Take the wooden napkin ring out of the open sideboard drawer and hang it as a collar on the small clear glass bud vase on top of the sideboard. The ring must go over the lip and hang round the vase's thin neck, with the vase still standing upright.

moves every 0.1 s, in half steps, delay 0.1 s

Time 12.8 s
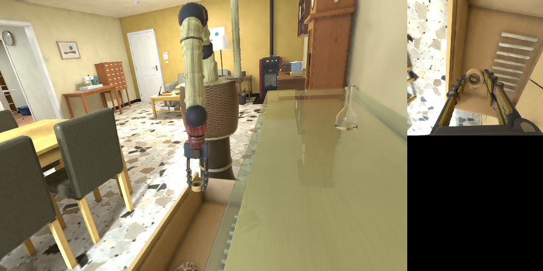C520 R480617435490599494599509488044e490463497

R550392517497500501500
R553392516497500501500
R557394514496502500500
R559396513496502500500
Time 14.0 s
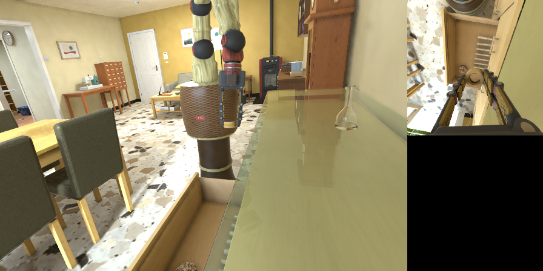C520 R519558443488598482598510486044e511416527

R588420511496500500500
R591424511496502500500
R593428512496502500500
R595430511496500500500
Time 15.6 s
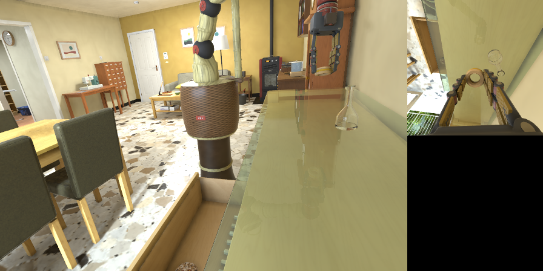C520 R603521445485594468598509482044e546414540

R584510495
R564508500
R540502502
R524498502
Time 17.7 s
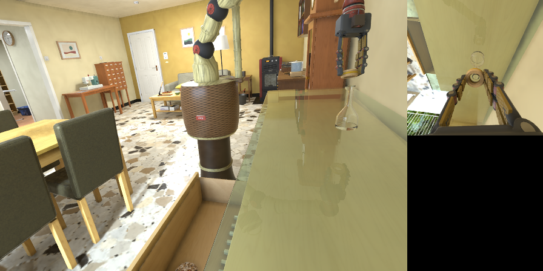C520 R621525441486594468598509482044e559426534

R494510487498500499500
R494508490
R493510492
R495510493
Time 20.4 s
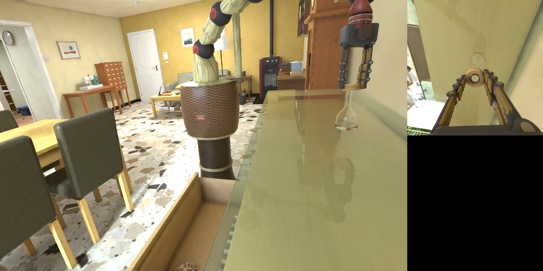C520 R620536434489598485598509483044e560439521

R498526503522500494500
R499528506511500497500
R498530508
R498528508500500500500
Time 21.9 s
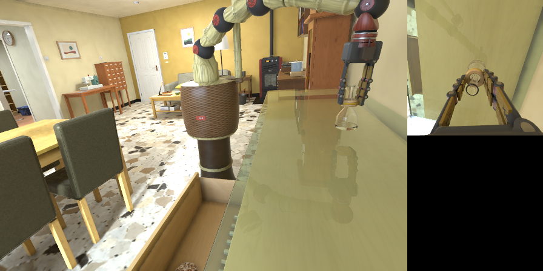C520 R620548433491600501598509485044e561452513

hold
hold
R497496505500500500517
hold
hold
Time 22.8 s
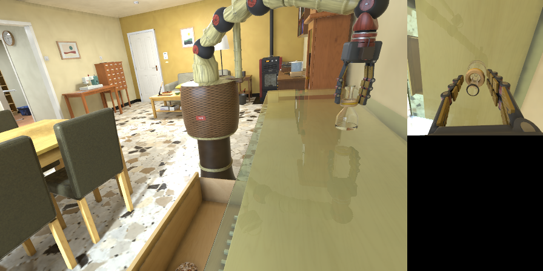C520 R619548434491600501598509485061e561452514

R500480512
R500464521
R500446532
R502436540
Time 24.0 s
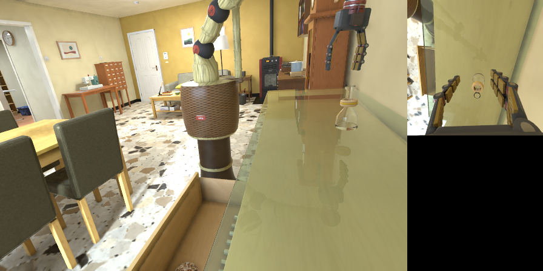C520 R623522456491600501598509485080e558427530

R498490511
hold
R499494506
hold
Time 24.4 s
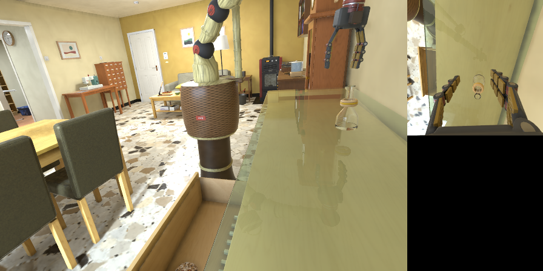C520 R623521458491600501598509485080e558426531

hold
hold
hold
hold
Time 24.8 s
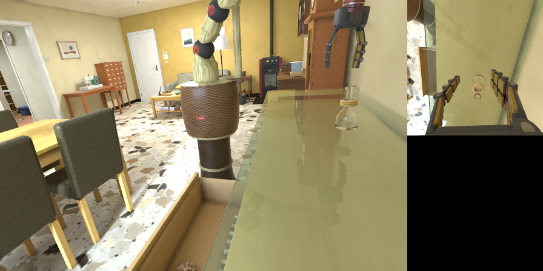C520 R623521458491600501598509485080e558425531

hold
hold
hold
hold
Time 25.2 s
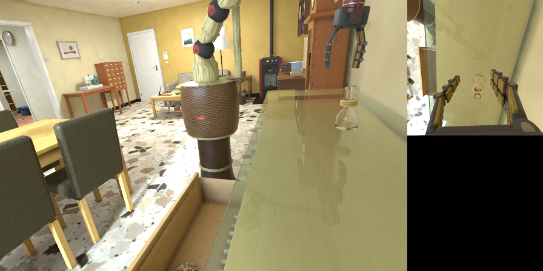C520 R623521458491600501598509485080e558426531

done
